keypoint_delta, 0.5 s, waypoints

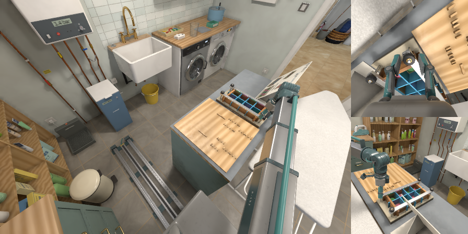R 594 669 526, 0 100 0, -98 0 -18, 41. Base. Camera 1613, 0 79 62, 100 0 0

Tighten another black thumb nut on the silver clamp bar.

R500500500487500528513500472
